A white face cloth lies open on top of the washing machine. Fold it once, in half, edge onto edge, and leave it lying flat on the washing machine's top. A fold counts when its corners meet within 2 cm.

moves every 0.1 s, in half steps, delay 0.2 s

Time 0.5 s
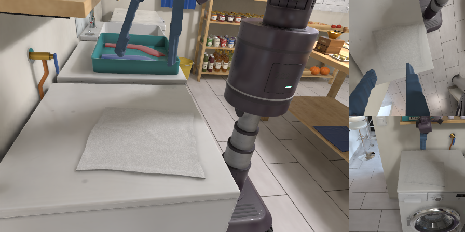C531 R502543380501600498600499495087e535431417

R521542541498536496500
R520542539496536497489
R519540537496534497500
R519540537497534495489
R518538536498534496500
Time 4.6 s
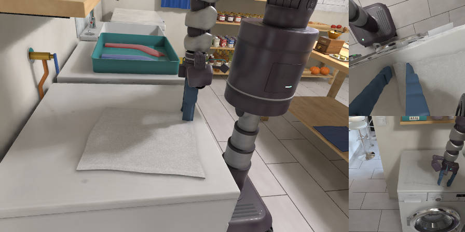C531 R522599413500599488500488401049e525463432

R504502500488500499484
R504502500487500500500
R504502500484502499489
R505500502484500499500
R505500502481500498493
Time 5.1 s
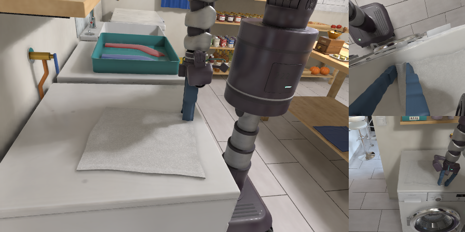C531 R522599413500598481500481402026e522464440

R503502501479500499500
R501500502478500500494
R500500500482500500500
R500500500488500499500
hold
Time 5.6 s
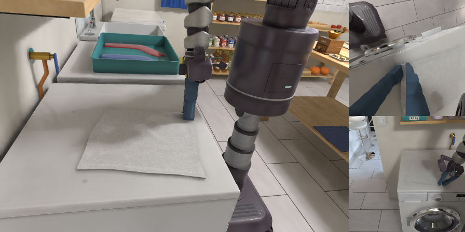C531 R522599413500594465501465406013e517470460

hold
hold
R503500501500500500487
hold
hold
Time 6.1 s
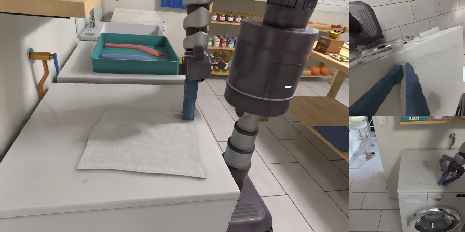C531 R522599413500593463500463407012e517471464

hold
R501496497
R503478480509500500500
R507456461516500501500
R508446442521500501500
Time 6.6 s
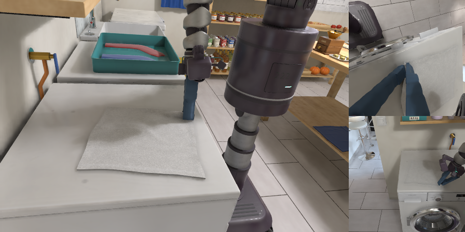C531 R522597412500594465500465406003e518468459

R505448430522500500500
R506454420522500500500
R511462416521500501500
R509470412519500502500e581484364
R508478410519500502500e575502379
